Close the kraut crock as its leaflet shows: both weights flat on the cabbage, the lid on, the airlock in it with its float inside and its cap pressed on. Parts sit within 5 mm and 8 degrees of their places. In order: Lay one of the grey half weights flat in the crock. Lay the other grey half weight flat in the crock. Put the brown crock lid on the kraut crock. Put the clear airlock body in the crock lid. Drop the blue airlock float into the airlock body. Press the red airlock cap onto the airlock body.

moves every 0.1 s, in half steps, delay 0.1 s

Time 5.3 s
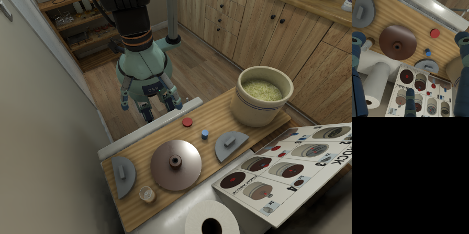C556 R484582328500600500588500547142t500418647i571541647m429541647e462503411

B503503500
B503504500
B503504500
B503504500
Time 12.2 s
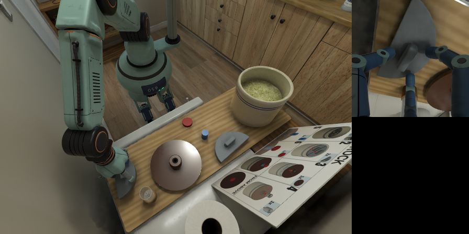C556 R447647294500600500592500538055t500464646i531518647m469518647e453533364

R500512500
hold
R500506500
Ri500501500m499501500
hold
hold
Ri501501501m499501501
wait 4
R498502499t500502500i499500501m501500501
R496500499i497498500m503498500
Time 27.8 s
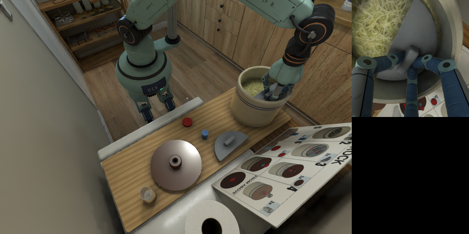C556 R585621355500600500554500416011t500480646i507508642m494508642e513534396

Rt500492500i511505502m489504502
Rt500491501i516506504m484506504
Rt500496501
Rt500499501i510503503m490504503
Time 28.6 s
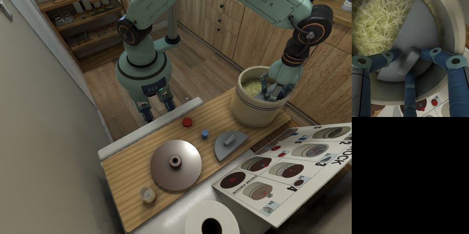C556 R585621356500600500554500416041t500471647i525513647m475513647e513534397

hold
Ri505504501m495504501
Rm495505501
Ri504505501
hold
hold
Rm496505501
Ri503505501
hold
Rm496506501
Ri503505501
hold
Ri503506500m497506500
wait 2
Ri503505501
hold
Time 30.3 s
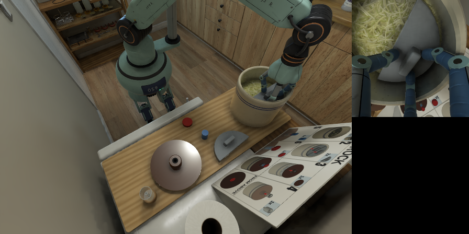C556 R585621356500600500554500416043t500471647i525515647m474515647e513533397

Ri502505501
Rm497505501
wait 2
Ri502504501
Rm497504501
R502496492
R502490494m498504501
R501480496
R501470498m498504500
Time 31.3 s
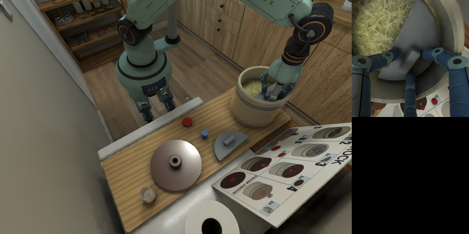C556 R585619356500600500554500416044t500471647i526517647m474516647e512533397

R498460499i501502500
R496452499i499498500m499501500
R495442495i498497499m502497500
R487442486t500499500i499497499
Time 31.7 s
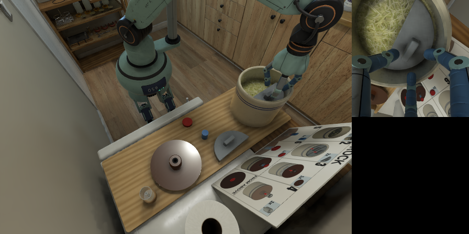C556 R584609355500600500554500416046t500471647i526517647m473518647e510530398

R467456468500498500500m502497499
R449476453500496500500m500499500
R438490447500496500500m500499500
R436496445500496500500t500499500i501500500m499500500
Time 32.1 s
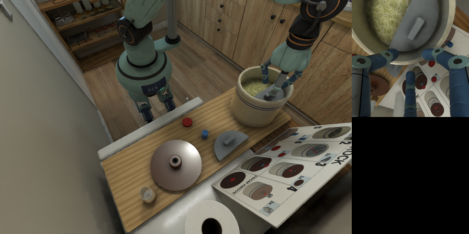C556 R576602348500600500556500417044t500470647i526515647m474515647e506527397

R440500446500496500500
R440502446499496502500t500499500
R438502445499496502500
R438504445500496500500t500499500i501501500m499501500
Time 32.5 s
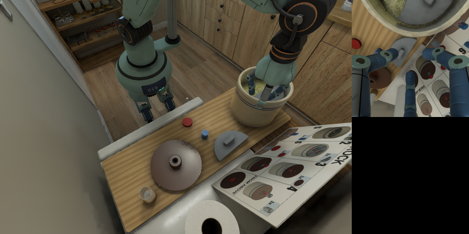C556 R562602336500600500559500419045t500469647i526515647m474515647e498524393

R439508444500496500500
R444516449
R455534459499498502500
R465552468499496502500
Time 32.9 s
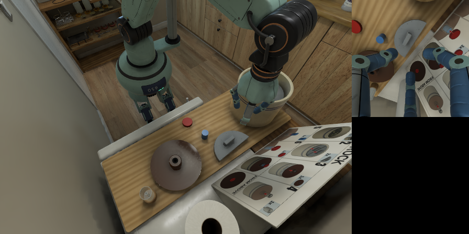C556 R549605325500600500560500420047t500469647i527516647m473516647e493524388

R479568480
R491576493
R496578499
R498570501
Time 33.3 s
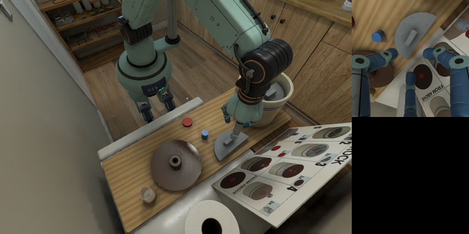C556 R545622321500600500562501421047t500468647i527516647m473516647e494528383

R498562501
R500550500
R502542501
R502532501
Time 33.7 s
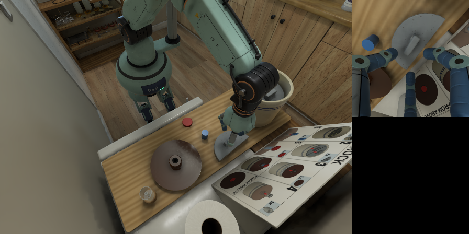C556 R545634321500600500562500421047t500468647i527516647m473516647e496532381

R500520500
R500510500
R500504500
hold
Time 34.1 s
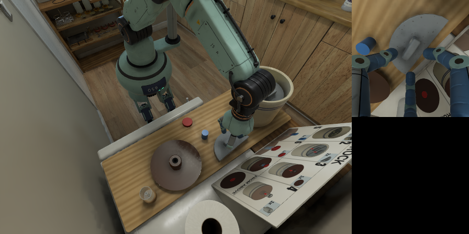C556 R545637321500600500562500421047t500468647i527516647m473516647e496533380

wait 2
R501502498
R502506499500502500500
R504514499
R506520500500502500500
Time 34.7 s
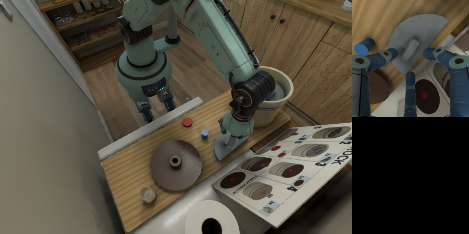C556 R546638321500600500561500421047t500468647i527516647m473516647e497534380

R506528500
R504534499500502500500
R502530499
R500524500
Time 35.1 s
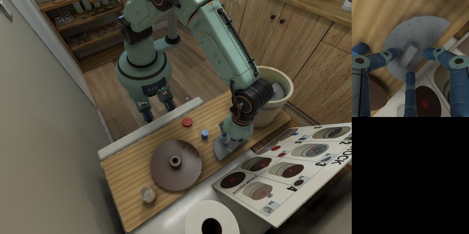C556 R547645321500600500560501420047t500468647i527516647m473516647e499537378

R498516499
R498510499
hold
R500502500
